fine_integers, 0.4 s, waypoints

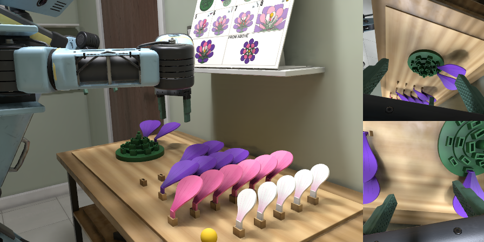R 529 -128 149, 2 1 -100, -32 95 0, 92. L 401 203 225, 2 -44 -90, 100 8 -2, 110. Base. Camera 3 -1014 351, 52 83 -21, 84 -53 -4
52912,-12803,14888,-4976,30770,94,9217,40063,20301,22488,18788,20477,-4596,11000,0,0,0

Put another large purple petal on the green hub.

51989,-25471,14320,-486,31257,-35,9217,40070,20303,22510,18792,20481,-4586,11000,-6,-6,-1
